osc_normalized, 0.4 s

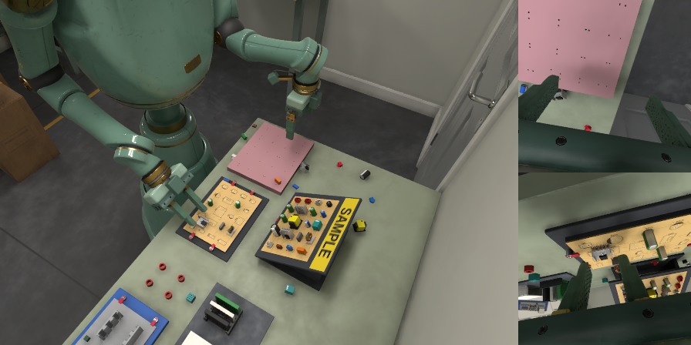R 298 -241 848, 71 1 -71, -1 100 0, 35. L 389 135 897, 0 0 -100, 0 100 0, 110. Base. Camera 650 -555 1585, -30 54 -79, 86 51 1

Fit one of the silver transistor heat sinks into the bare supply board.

[0.013, -0.001, -0.025, 0.000, 0.000, 0.000, 0.40, 0.000, 0.000, 0.000, 0.000, 0.000, 0.000, -1.00, 0.000, 0.000, 0.000]
